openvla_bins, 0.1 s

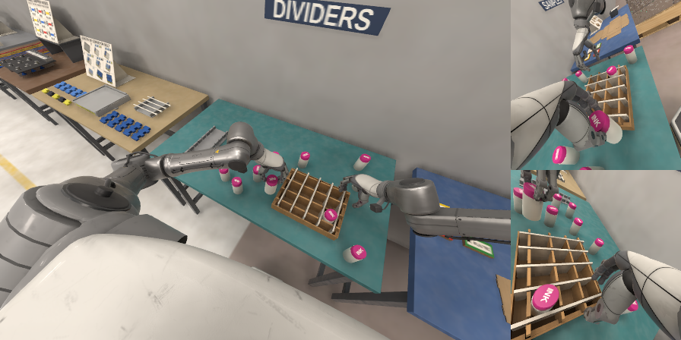R 362 103 659, -1 59 81, -27 -78 57, 56, tips 13 15 134, 26 87 136, 7 87 135, -11 44 71. L 64 37 668, 0 59 81, -100 1 0, 38, tips 14 -25 134, 26 -79 135, 6 -79 135, -10 -44 62. Base. Camera 734, 0 -59 -81

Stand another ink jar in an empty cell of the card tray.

141 120 136 128 128 128 138 128 128 128 128 128 128 128 128 128 128 128 128 143 132 128 128 120 117 58 127 128 128 128 128 128 128 128 128 127 127 127 128 128 128
